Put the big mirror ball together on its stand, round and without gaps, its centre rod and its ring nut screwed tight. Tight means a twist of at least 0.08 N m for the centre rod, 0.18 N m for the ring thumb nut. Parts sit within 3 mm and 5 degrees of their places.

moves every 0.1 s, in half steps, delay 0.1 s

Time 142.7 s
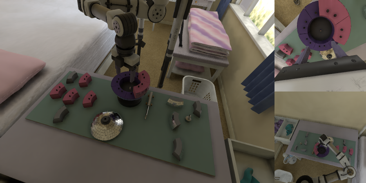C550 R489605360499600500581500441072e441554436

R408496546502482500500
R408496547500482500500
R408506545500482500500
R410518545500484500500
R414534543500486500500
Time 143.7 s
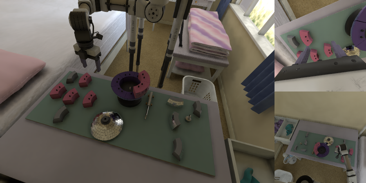C550 R445615382500600500594500466072e439564472

R426564532500488500500
R436568529500492500500
R462562516500494502500
R485548507500498502500
R498534500
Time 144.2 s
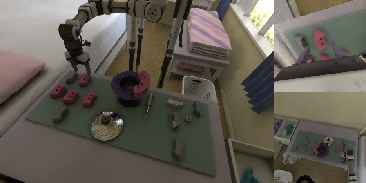C550 R428631389501600500597499474072e441571479

R500528500
R500526500
R502528500
R502530500
R500530500500500500497e504522497
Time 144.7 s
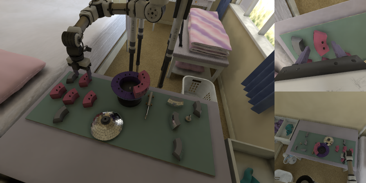C550 R428639389500600500597500474072e441575479

R500528498
R502528498
R502524498500500500497
R500520500
R498512500500500500497
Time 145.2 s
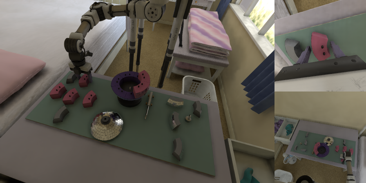C550 R428646389500600500597500474066e442579478

R500508498
R500504498500500500497
hold
R500500500500500500497
hold
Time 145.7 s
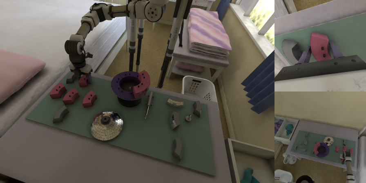C550 R428648389500600500597500474060e442580478

R500500500500500500497
hold
R500500500500500500497
hold
R500500500500500500497
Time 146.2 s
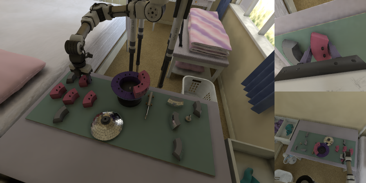C550 R428648389500600500597500474051e442580478

hold
R500500500500500500497
hold
R500500500500500500497
hold
R500500500500500500497
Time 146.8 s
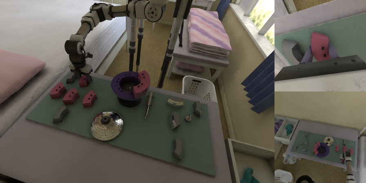C550 R428648389500600500597500474044e442580478

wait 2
R500492500
R502482502
R500464502
R500446500
R506426499500502500500
R516414497500504500500e496466503
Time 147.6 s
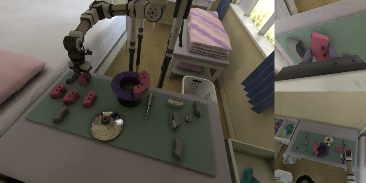C550 R428641389500600500597500474044e442576478

R531416501500516500500
R545426503500530500500
R557436503500538500500
R565438501500540500500
R567440503500540500500
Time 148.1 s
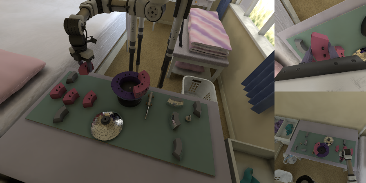C550 R437622389499600500591500457044e441568480

R567440503500538500500
R565442501500538500500
R565444499500538498500
R565450499502540498500
R565458501502540498500
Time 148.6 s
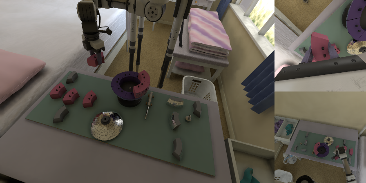C550 R454607389499600500571501430044e441560478

R565472499500538500500
R562484498500538500500
R562492498500538498500
R564496498500540498500
R566498497500540498500
